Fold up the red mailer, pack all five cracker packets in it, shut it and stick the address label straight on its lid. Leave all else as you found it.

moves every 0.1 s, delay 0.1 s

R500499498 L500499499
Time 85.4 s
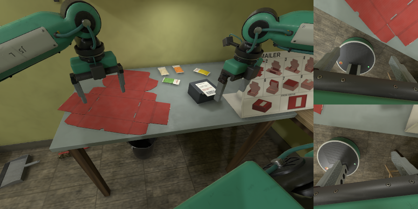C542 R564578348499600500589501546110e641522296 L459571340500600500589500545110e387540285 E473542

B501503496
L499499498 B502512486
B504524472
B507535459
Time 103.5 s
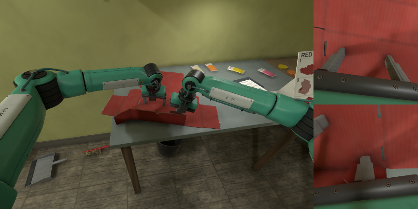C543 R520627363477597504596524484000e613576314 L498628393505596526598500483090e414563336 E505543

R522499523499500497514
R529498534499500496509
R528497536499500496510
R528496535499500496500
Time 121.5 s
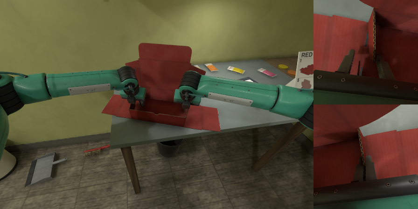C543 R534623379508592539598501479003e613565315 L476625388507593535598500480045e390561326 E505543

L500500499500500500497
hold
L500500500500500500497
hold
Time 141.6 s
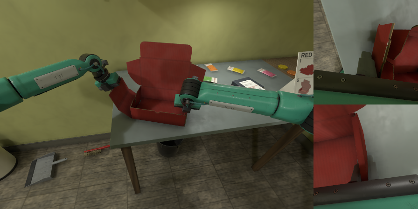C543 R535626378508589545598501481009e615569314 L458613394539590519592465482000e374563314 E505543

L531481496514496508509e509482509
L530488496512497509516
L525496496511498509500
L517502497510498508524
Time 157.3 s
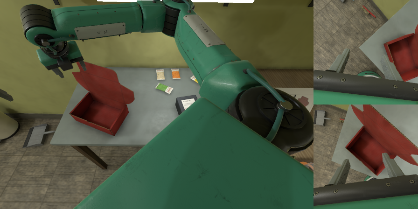C554 R422593357481593531590503543073e519550375 L363602325478593530580500560070e357547218 E457554

R524504516498518501503 L487537527
R524504514498518501500 L487538526
R524504513497518501500 L488537525
R524503513497518500500 L488538525
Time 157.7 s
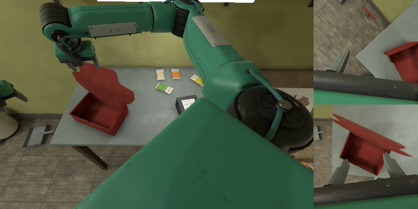C554 R433595364489594531598506516076e527552376 L357619337478593530580500560070e360557228 E457554

R524502514498518500503 L487538526
R523501514498518500500 L486538526
R523502513498518500500 L487537526
R523503513499519500500 L487537526
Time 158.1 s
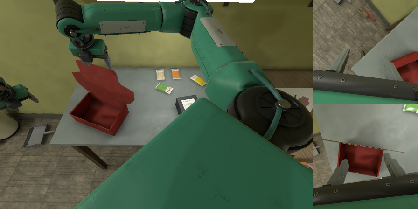C554 R443596371497595530599506488079e535553377 L351636349478593530580499560070e367567241 E457554

R523504514499519500503 L487536525
R523507516500518500500 L490530521
R524510517500518500500 L493521515
R525513517500518500500 L496510507
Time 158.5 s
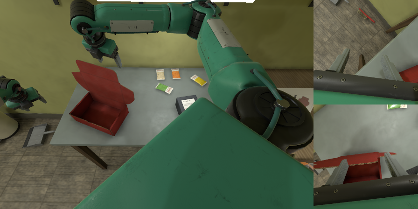C554 R453600378506596528591506460082e542555377 L346650359478593530580499560070e378576253 E457554

R525516518501518500500 L499502500
R525518519501518499500
R525520519501519499500
R525523519501518500500
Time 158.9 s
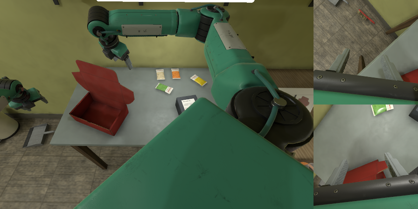C554 R464609387514596526576506436082e550559377 L346651359478593530580500560070e378576254 E457554

R525524520501518500500
R525524518500518500500
R525524517500518500500
R525524516500518500500
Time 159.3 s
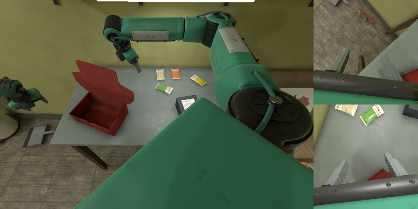C554 R475620396521596521555506417082e557564376 L346651359478593530580500560070e378576254 E457554

R524524516500519501500
R523523514500518501500
R523522512500518501500
R522522510499518502500
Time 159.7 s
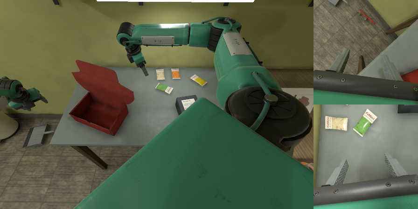C554 R485631403525596513529505405082e562568374 L346651359478593530580500560070e378576254 E457554

R521521510499518502500
R522521510499518502500e507504498
R521521509499518502500
R521520509499518502500
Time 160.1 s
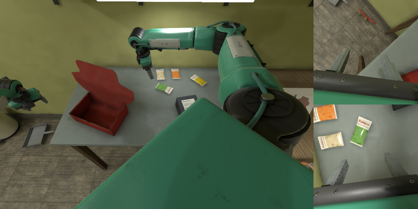C554 R495641408524597503501503400082e567570373 L346651359478593530580500560070e378576254 E457554

R521520510499518501500
R522522510499518501500
R521522510499518501500
R521525510499518501500
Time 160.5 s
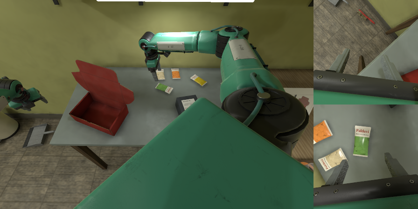C554 R504652414523597494473501404082e570573371 L346651359478593530580500560070e378576254 E457554

R520527509500517501500
R516527506500513500500
R510524504501508500500
R504514502501504500500
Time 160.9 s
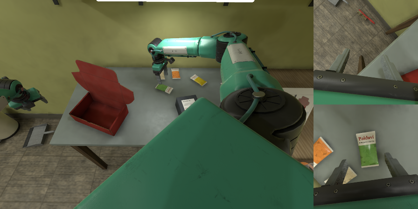C554 R511664417520597489454500411082e570578370 L345651359478593530580500560070e378576254 E457554

hold
hold
R500498498
hold
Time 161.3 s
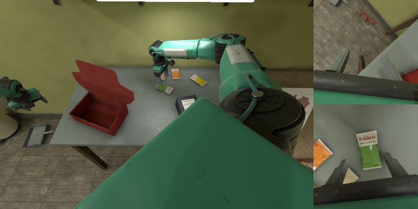C554 R511665418520597489453500412082e570578370 L346651359478593530580500560070e378576254 E457554

hold
R499498498
R499497498 L500498497
hold
R500498498
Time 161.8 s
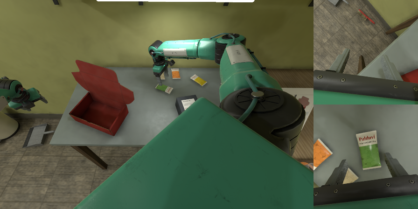C554 R511665418520597489453500412082e570578370 L345651359478593530580500560070e378576254 E457554

hold
hold
R501513493500500500503
R501526488500500500494
R501529491
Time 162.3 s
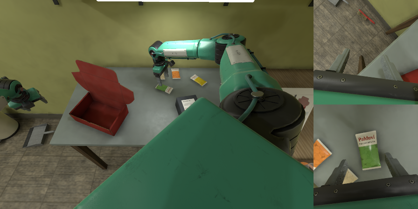C554 R511669416520597489453500412083e570580370 L345651359478593530580500560070e378576254 E457554

R500526497500500500497
R500518498
R500509498
hold
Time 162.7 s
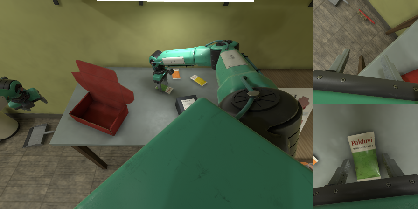C554 R511679414520597489453500412073e567584369 L345651359478593530580500560070e378576253 E457554

hold
R500498499501500500483
hold
R500499499500500500497
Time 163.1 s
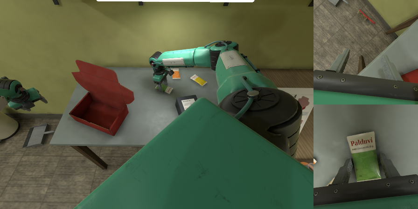C554 R511680415520597489453500412057e567584369 L345651359478593530580500560070e378576254 E457554

hold
hold
hold
R500490498
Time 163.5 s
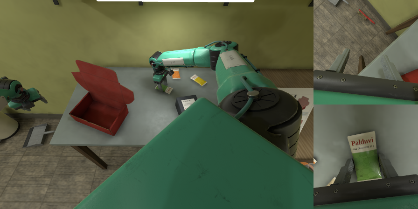C554 R511680415520597489453500412057e567584369 L345651359478593530580500560070e378576254 E457554

R499479498500499500500
R495465494500496500500
R490455488500491500500
R485452484500487500500
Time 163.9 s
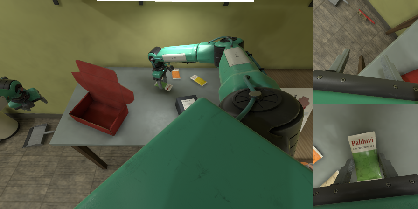C554 R509666412521597491459500409057e571578370 L345651359478593530580500560070e378576253 E457554

R481454481500484500500
R479455481500482500500
R478456482499481500500e493486505
R479455483499482500500e492486505
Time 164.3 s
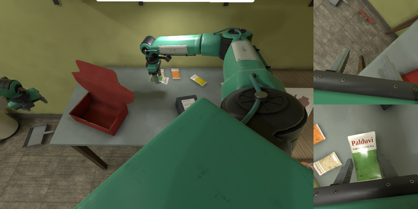C554 R500646405522597497485500401057e573572371 L345651359478593530580500560070e378576254 E457554

R479453482499482500500e491486505
R479454479500482500500
R479457476500482499500
R478462471499482499500
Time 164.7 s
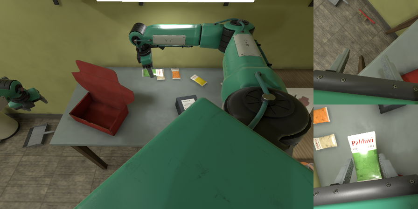C554 R491627396522597504513501401057e570566373 L345651359478593530580500560070e378576254 E457554

R477467465499482500500
R476475461500483500500
R474481457500483500500
R472490455499484500500
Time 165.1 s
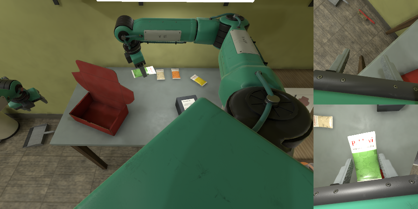C554 R480615379520597510540501408057e563564375 L345651359478593530580500560070e378576254 E457554

R470497455499485500500e465500505
R468504456500486500500e461493505
R467509458500486500500e460494504
R467515461500487500500
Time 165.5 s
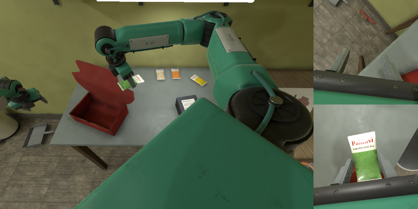C554 R467617360518597514560500420057e547562377 L346651359478593530580500560070e378576254 E457554

R466520465500487500500
R465525471500487500500
R464530477500486500500
R465535486500486500500
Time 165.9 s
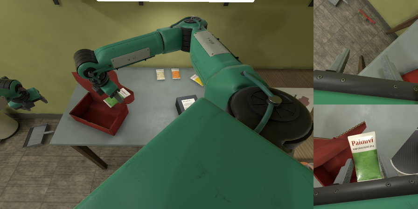C554 R452628348515597517575500434057e529568375 L346651359478593530580500560070e378576254 E457554

R466539496500486500500
R469540505500486501500
R472541512500487501500
R476544516500488500500
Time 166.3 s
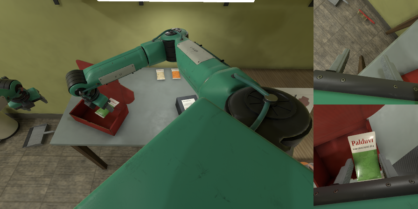C554 R437646349512597520587500451057e517576371 L346651359478593530580500560070e378576254 E457554

R479545517500489501500
R485547515500492501500
R491548512500495501500
R496542507500497501500
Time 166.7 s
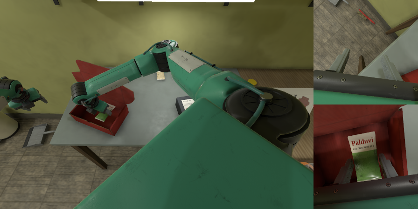C554 R430668355509597521593499462057e511585366 L346651359478593530580500560070e378576254 E457554

R500533503
R502521501
R501510500
R501503500
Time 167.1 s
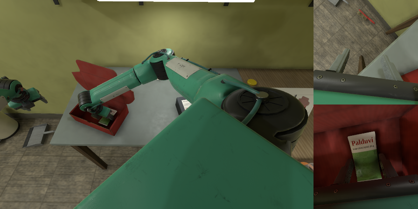C554 R429678356508597521593500463057e510590364 L346651359478593530580500560070e378576254 E457554

R501500500501500500515
hold
R500499499500500500500
hold
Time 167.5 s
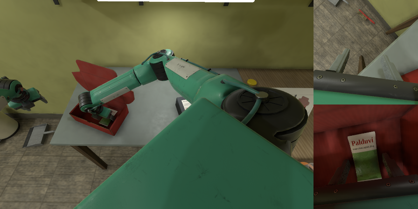C554 R429679356508597521593500463072e509590364 L346651359478593530580500560070e378576254 E457554

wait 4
R501499500
hold
hold
R501499499
hold
R501498499
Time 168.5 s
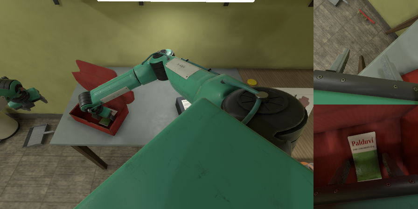C554 R429679356508597521593500463072e510590364 L346651359478593530580500560070e378576254 E457554

R501489499
R500477499
R500465499
R503459499
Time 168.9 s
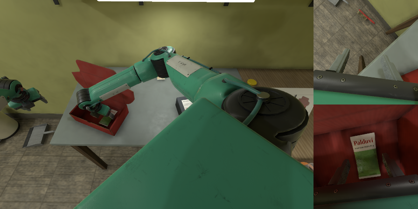C554 R429670356508597521593500463072e511586366 L346651359478593530580500560070e378576254 E457554

R516460499500498500500
R531466498500495500500
R543478498500493500500
R551488497499491499505
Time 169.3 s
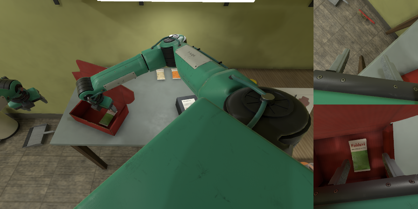C554 R441655356506597522595501470072e524577372 L346651359478593530580499560070e378576254 E457554

R553496496499491499500
R553499496500492499500
R553500495500492499500
R552501494500492500500
